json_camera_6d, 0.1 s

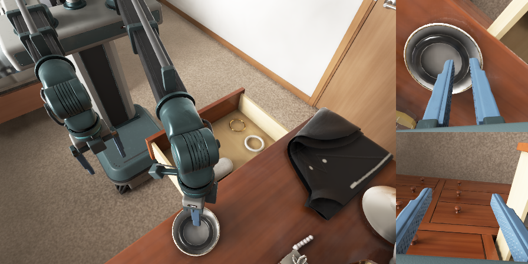R -252 81 630, -1 61 79, 80 -47 37, 80. L 1 198 540, 3 70 71, 19 -70 68, 20. Camera 744, 1 -61 -79
{"right": {"position": [-0.252, 0.081, 0.630], "rotation": [-0.595, -0.638, 0.489, 0.804, -0.466, 0.370], "gripper": 0.080}, "left": {"position": [0.001, 0.198, 0.540], "rotation": [-0.981, -0.118, 0.154, 0.192, -0.703, 0.685], "gripper": 0.020}}

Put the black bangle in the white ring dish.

{"right": {"position": [-0.252, 0.081, 0.630], "rotation": [-0.595, -0.637, 0.490, 0.804, -0.466, 0.370], "gripper": 0.080}, "left": {"position": [0.000, 0.197, 0.538], "rotation": [-0.982, -0.127, 0.140, 0.189, -0.673, 0.715], "gripper": 0.020}}
